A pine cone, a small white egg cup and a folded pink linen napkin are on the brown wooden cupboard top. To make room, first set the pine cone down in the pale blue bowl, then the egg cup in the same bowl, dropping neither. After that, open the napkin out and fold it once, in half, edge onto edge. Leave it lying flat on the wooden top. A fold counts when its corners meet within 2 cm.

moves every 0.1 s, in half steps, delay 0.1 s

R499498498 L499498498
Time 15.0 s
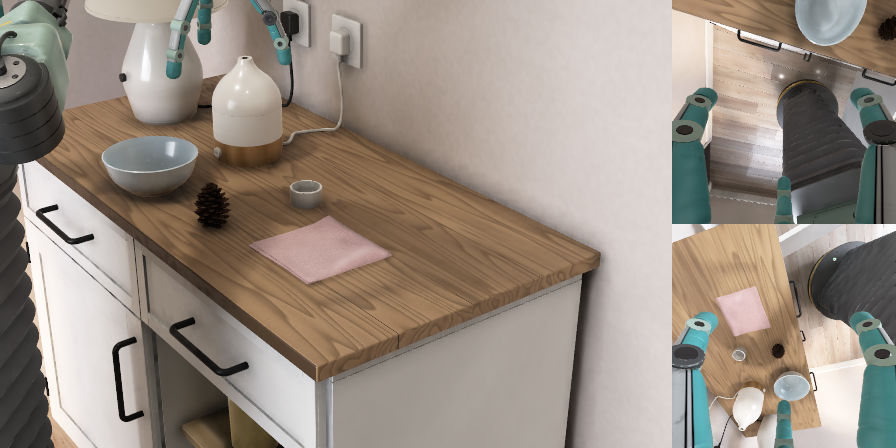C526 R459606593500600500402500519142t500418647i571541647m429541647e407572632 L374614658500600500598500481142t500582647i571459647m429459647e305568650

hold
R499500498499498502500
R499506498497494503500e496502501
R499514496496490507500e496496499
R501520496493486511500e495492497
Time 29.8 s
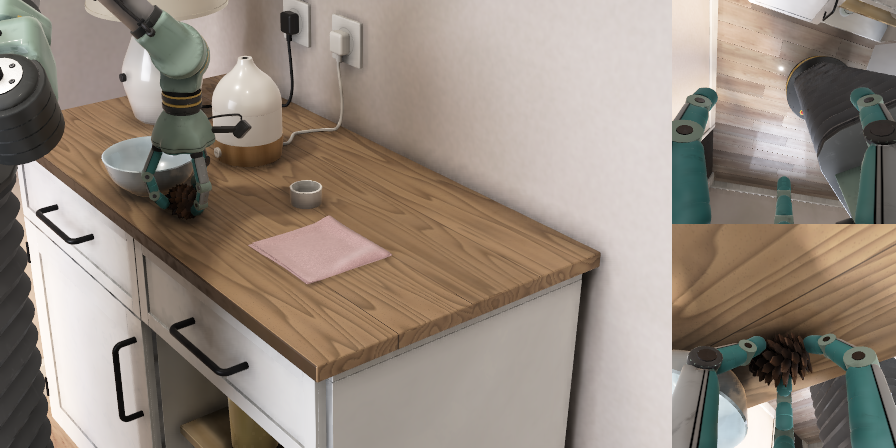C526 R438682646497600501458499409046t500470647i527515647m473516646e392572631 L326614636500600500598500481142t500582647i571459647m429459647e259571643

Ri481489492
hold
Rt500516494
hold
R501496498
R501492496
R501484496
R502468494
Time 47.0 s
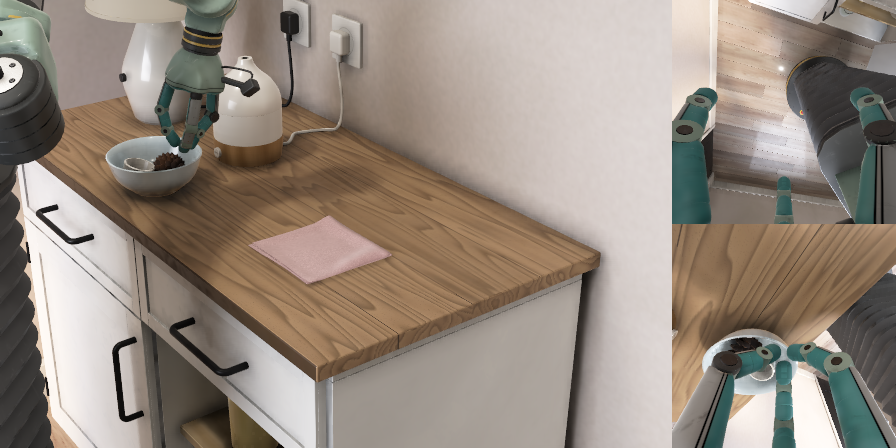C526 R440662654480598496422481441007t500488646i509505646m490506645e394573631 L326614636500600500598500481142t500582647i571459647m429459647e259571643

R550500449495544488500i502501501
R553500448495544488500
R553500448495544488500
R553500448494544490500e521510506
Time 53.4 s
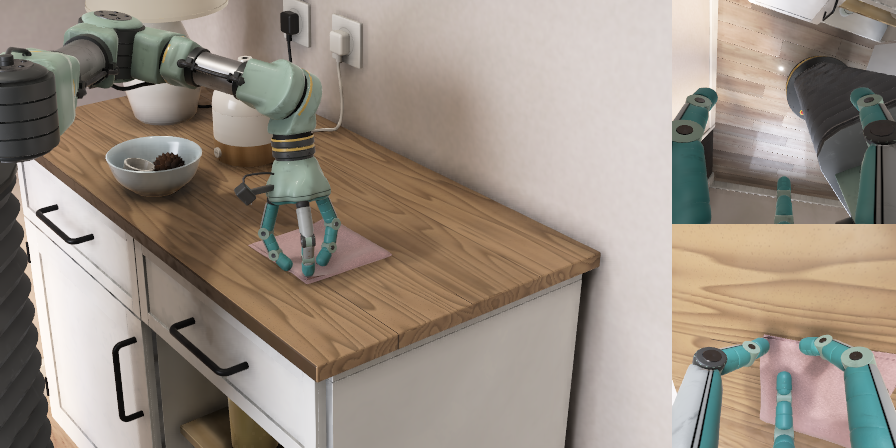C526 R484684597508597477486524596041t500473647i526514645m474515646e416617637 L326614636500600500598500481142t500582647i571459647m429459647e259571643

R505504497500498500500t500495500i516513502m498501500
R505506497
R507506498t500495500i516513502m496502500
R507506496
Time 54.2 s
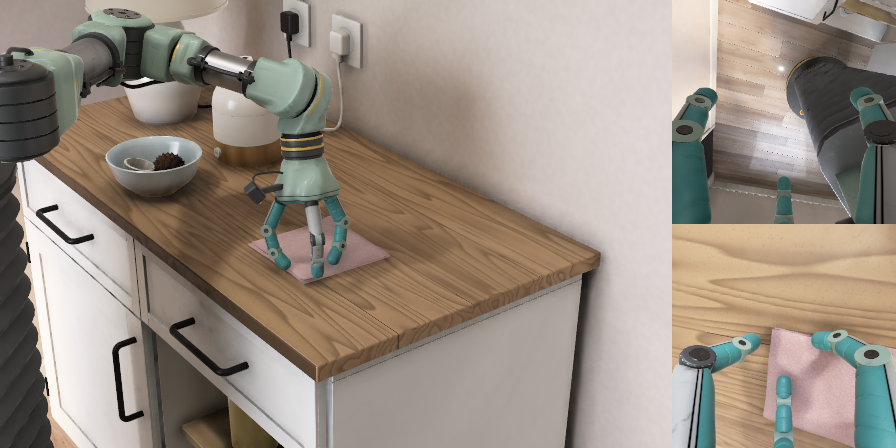C526 R487683596507597477484524596061t500463647i536521646m468518647e420616637 L326614636500600500598500482142t500582647i571459647m429459647e259571643

Ri508509503
hold
Ri506508503
Ri505508502
Ri504507502
Ri504507502
R501508498i503507502
R501502498i503506502
R501496498t500505500i499502501m504498500
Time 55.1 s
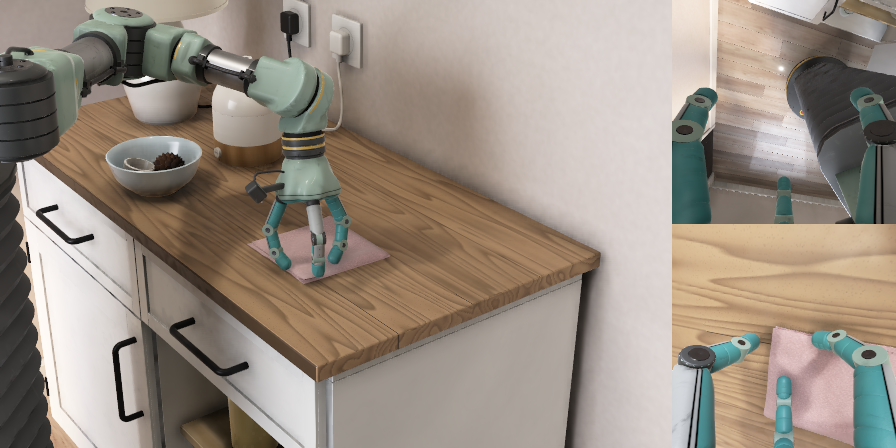C526 R487683596506597477484524596061t500463647i536520647m468518647e420616637 L326614636500600500598500482142t500582647i571459647m429459647e259571643

R499488498t500512500i489495500m510494500
R496484499501502496500t500512500i488493499m510494500
R492484500t500513500i488492499m510494500
R489488501501504498500t500513500i488492499m511494500
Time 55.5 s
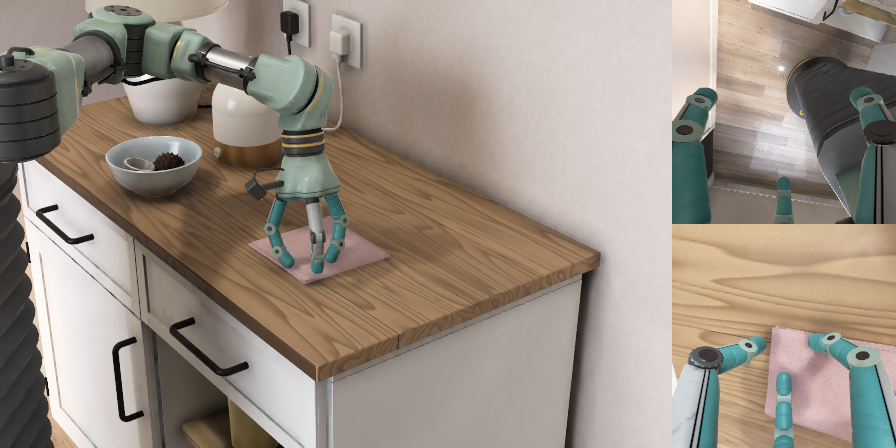C526 R487682596507597477484524596041t500474647i527516647m476514647e419614637 L327614636500600500598500482142t500582647i571459647m429459647e259571643

R487494503499504498500t500511500i489493500m511494500
R486498505499506498500t500506500i489494500m505497500
R484500504t500503500i495497500m504497500e479504503
R485500502501506498500t500502499i498499499m502499499e487498501
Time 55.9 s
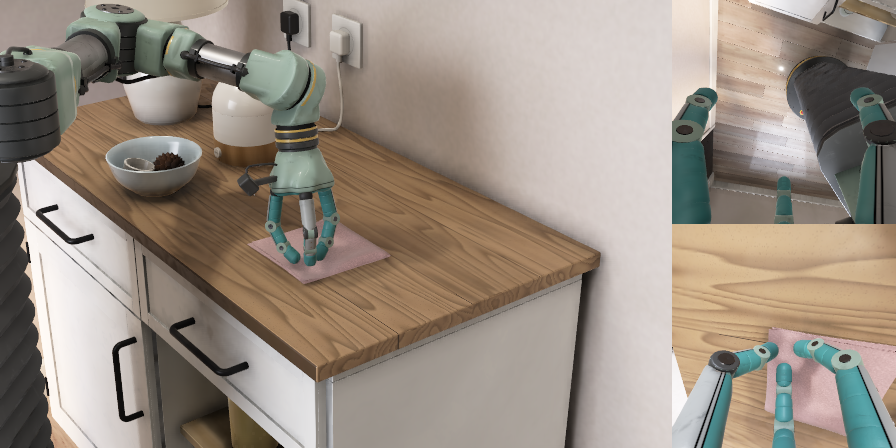C526 R484681597508597476488525596016t500485647i515509647m486508647e416615638 L326614636500600500598500481142t500582647i571459647m429459647e259571643

R485500502t500501500i498499500m502499500
R487500503501506498500i498499500
R487500503
R487500503501504498500
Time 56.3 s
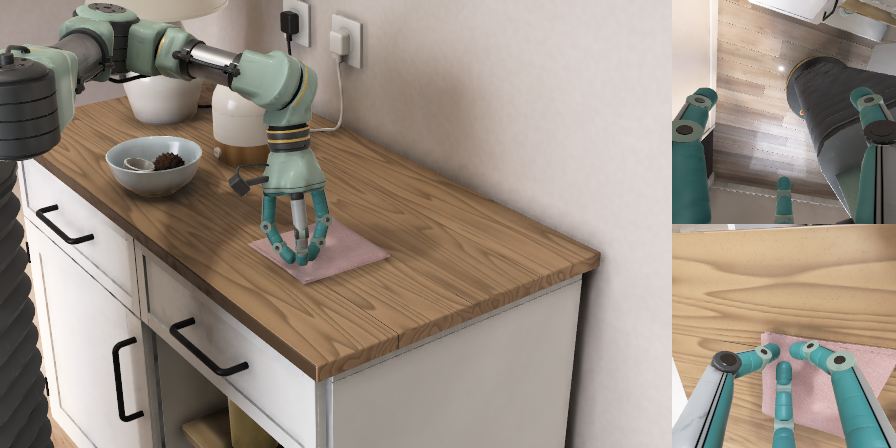C526 R482681598508597476490524596013t500486647i513508647m488507647e414614638 L326614636500600500598500481142t500582647i571459647m429459647e259571643

R487500503501504498500
R486500505501506498500
R487502503
R487506503501504498500
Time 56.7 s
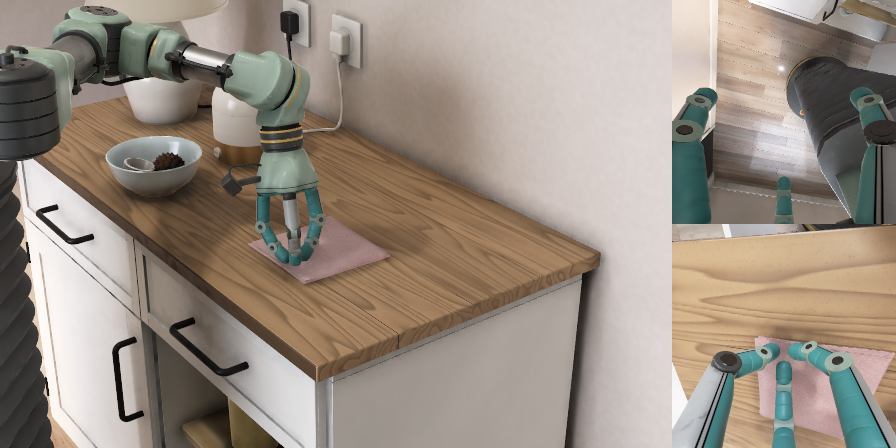C526 R480682599509597476493524597012t500486647i512507647m488507647e411615638 L326614636500600500598500481142t500582647i571459647m429459647e259571643

R491512502
R494516500
R498516499500502500500
R499512498
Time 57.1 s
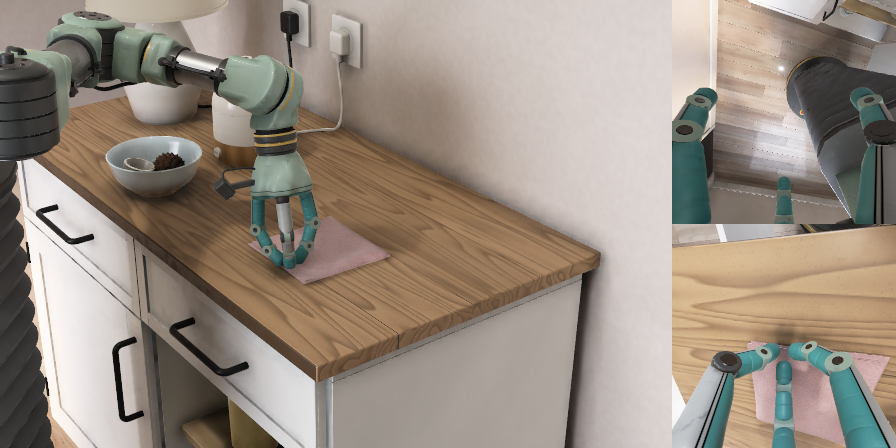C526 R478684600509597476495524597012t500486647i512507647m488507647e408618638 L326614636500600500598500482142t500582647i571459647m429459647e259571643

hold
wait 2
R501504496500500500500i502502501
R501504496501500498500t500498499i504504501m498503500
R503502497i505504501
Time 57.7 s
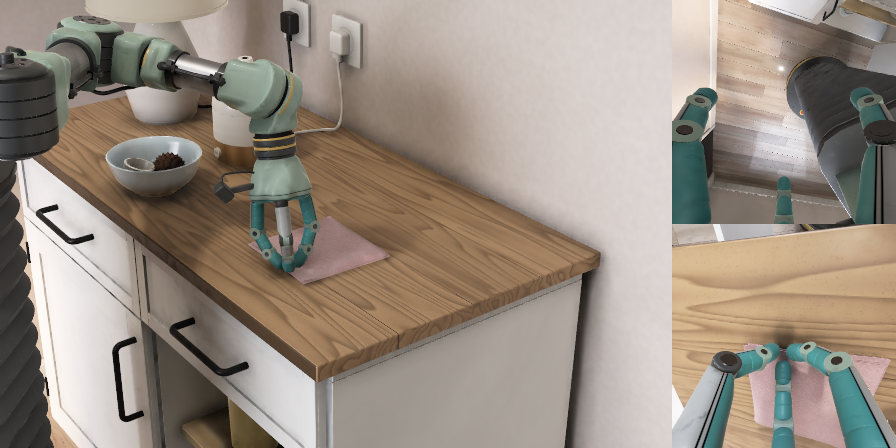C526 R478685600509597476496524597010t500486647i511506646m488506646e408619638 L326614636500600500598500482142t500582647i571459647m429459647e259571643

R505502495499500502500t500496500i507505502m496505501
R507502496t500496500i508506502m495505501
R508502494501500504500t500495500i510507502m492506501
R508502494501500504500i510507502m492505501
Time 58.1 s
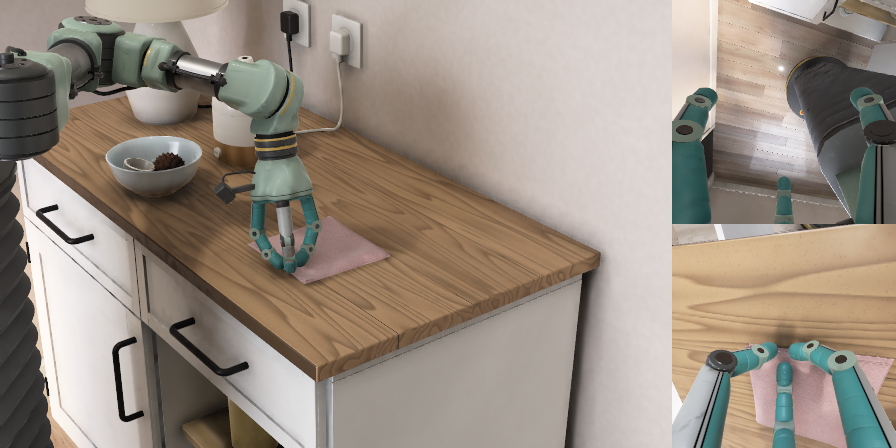C526 R479685599509597476496525597018t500482646i514508645m486509646e410619638 L326614636500600500598500481142t500582647i571459647m429459647e259571643

R507500496t500496500i511508502m490505501
R507500496t500497501i511508503m491505502
R507502496499500502500t500495500i513509502m490505501
R507502496499500504500t500496500i512508503m492504501
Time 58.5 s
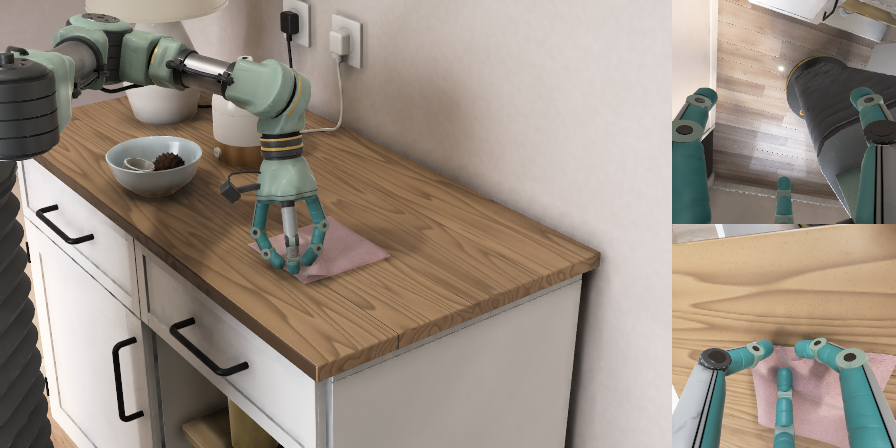C526 R480684599507597476495524597031t500478647i520512645m479513646e412618638 L326614636500600500598500481142t500582647i571459647m429459647e259571643

R507502496t500495500i513509503m491505501
Ri512508503
R505502495501500502500t500495500i513509503m492504501
R505502495
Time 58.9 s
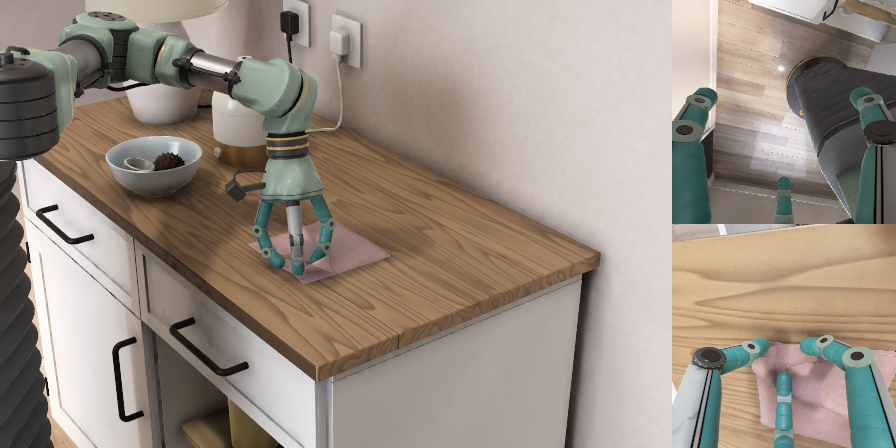C526 R481684598506597476495525597044t500472647i525515645m472516646e414617638 L326614636500600500598500481142t500582647i571459647m429459647e259571643

R507502496t500495500i514509503m493504501
R507504496i513509502
R505504497499500502500t500495500i514510502m495503500
R505504497t500497500i513509502
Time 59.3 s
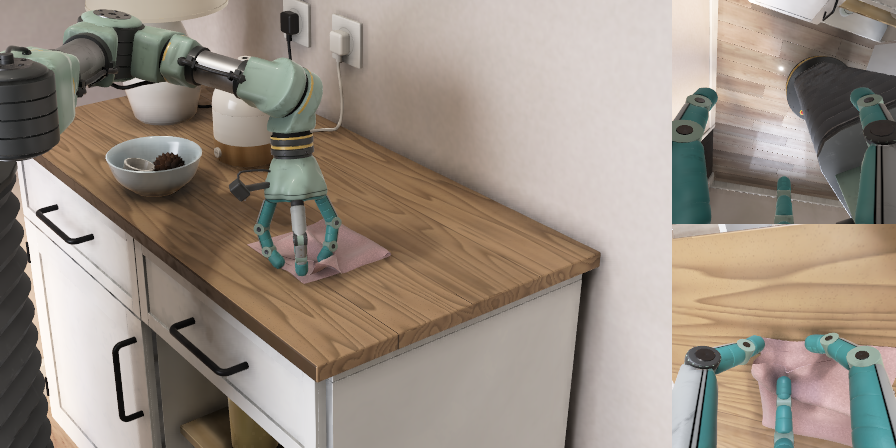C526 R483684598505597476495524597055t500467647i531517646m467519647e416616637 L326614636500600500598500482142t500582647i571459647m429459647e259571643

R505504497t500495500i514510501m495503500
R505504495t500497500i514510501m497502500
R505504495t500495500i515511501m496502500
R505504495t500497500
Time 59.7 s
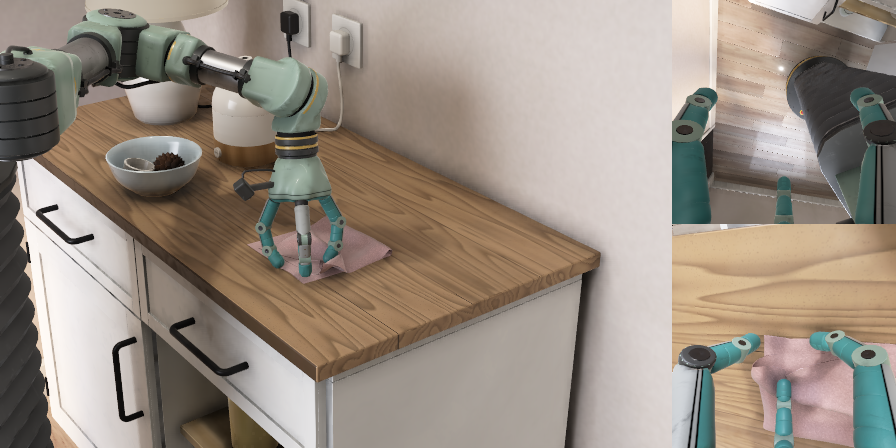C526 R484684597504597476495524597065t500462647i536520646m463521646e418616637 L326614636500600500598500482142t500582647i571459647m429459647e259571643

R505504497t500495500i514510501m496502500
R505504497t500497500
R505504497i512509501
R503504497500500500500i510509501m501500500
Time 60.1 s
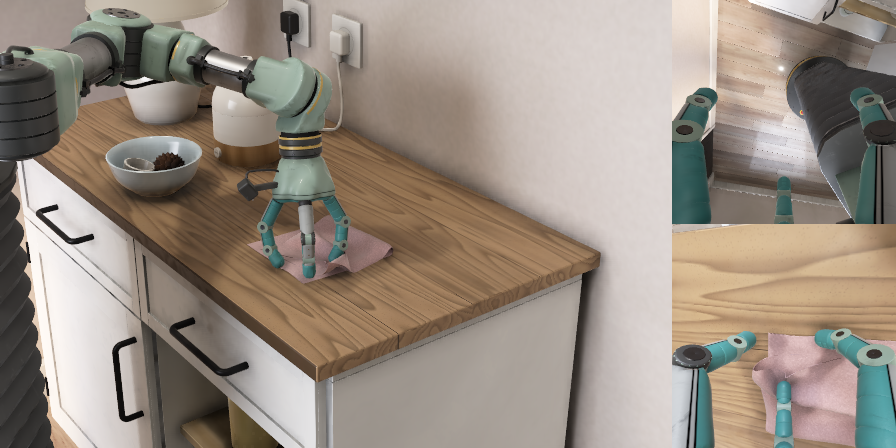C526 R485683597504597476495524597074t500458647i540522646m460523646e419616637 L326614636500600500598500482142t500582647i571459647m429459647e259571643

Ri509508501m503499500
Ri507507501m503498500
Ri506507501
Ri505506501
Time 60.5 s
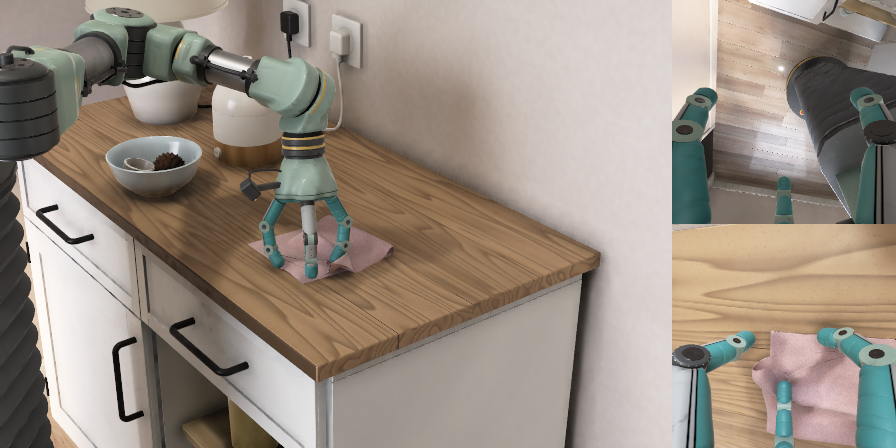C526 R485683596503597477495524597073t500457647i541523646m462522646e420616637 L326614636500600500598500482142t500582647i571459647m429459647e259571643

Ri504506502
hold
R498502499i503505502
R498498499i502505501
R501490498i502505501
R502474499500498500500i501505501
R509462498504498501500t500504500i498500500m504498500
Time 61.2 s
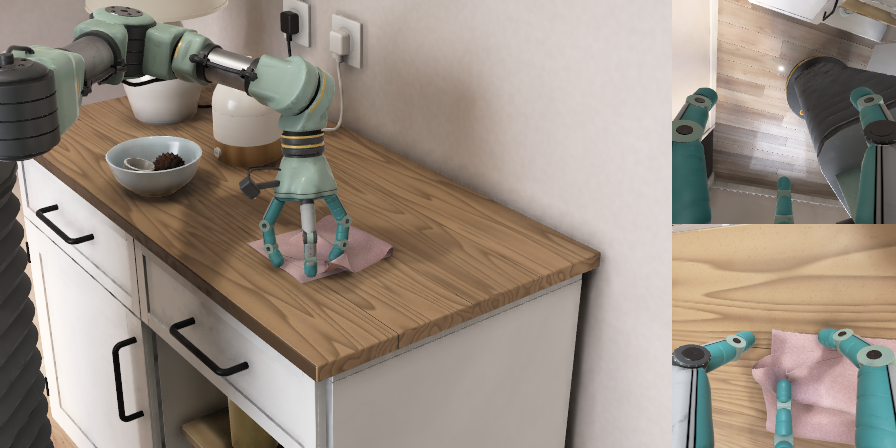C526 R485682597503597476494524597074t500457647i542527648m463521646e420615637 L326614636500600500598500482142t500582647i571459647m429459647e259571643

R523460498514496502500t500512500i493493499m510494500
R535470499522494504500t500512500i492492499m510494500
R548482500528492505500t500512500i490492499m510494500
R549490501530492506500t500505500i489493499m504498500e577450475
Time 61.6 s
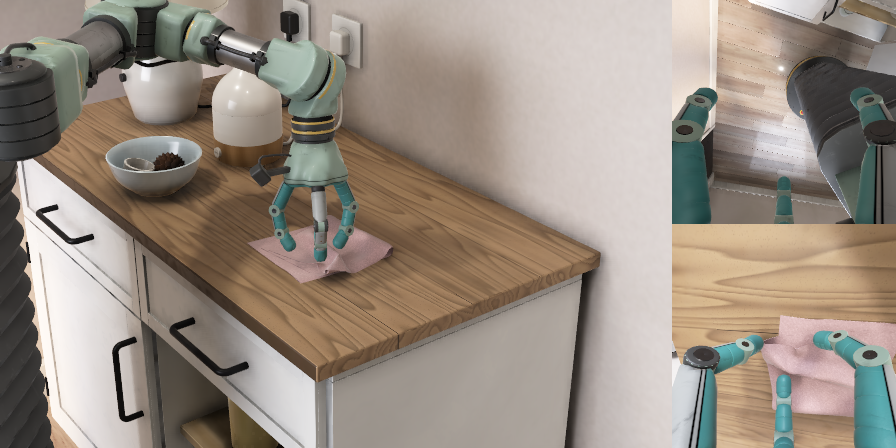C526 R491677597502599487491513599052t500470647i534520647m472516647e428606635 L326614636500600500598500481142t500582647i571459647m429459647e259571643

R542494498526494505500t500504500i489493500m504498500e564458475
R529496499518496503500t500504499i496497499m505498499
Rt500515495i486492494m517490493
Rt500502499i497498499m502499499
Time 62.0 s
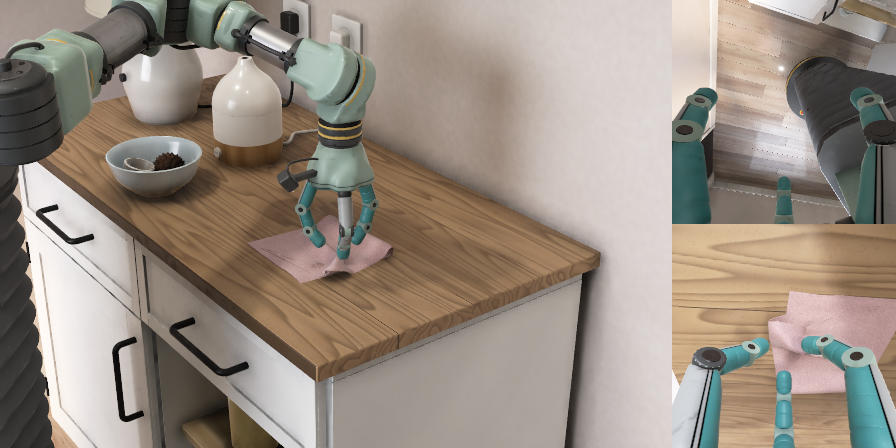C526 R497676597500600499488501599038t500475646i526515646m477514646e437600631 L327614636500600500598500482142t500582647i571459647m429459647e259572643

Rt500508497i487493496m510494496
Rt500492503i503502503m493504504
hold
R501498498m493504503
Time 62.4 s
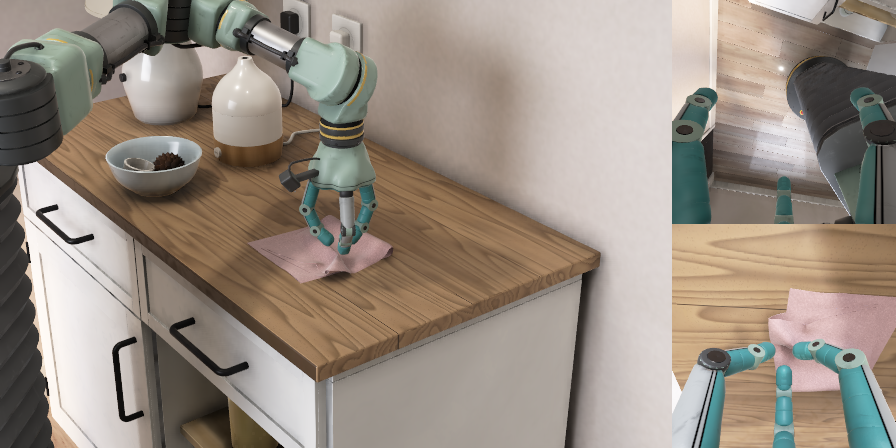C526 R497676598500600500488500599025t500479645i518510645m483510645e438600631 L326614636500600500598500482142t500582647i571459647m429459647e259572643

hold
R499498498502496501500t500501500i500500501m499500500
R497498497502492501500t500501500
R495498495504482501500i499500500m501500500
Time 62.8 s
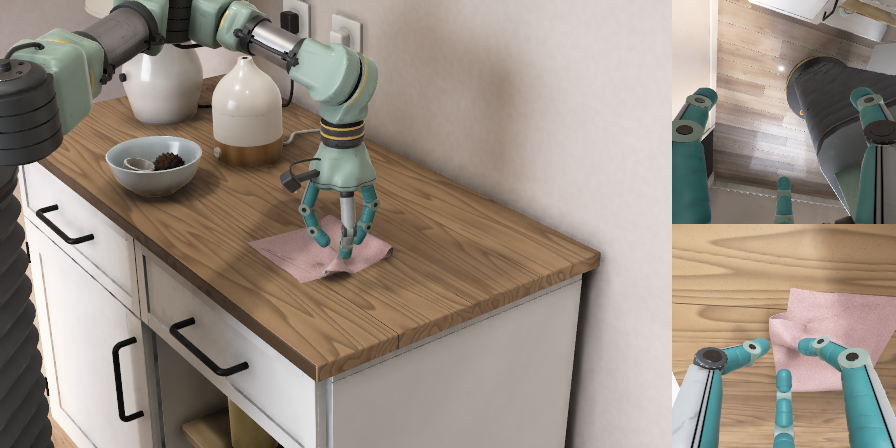C526 R497676598500600500486500599035t500475647i522513647m478513647e439600631 L326614636500600500598500481142t500582647i571459647m429459647e259572643

R494498492504472501500
R495500488506464502500
R493500488506458502500
R493500488506456502500
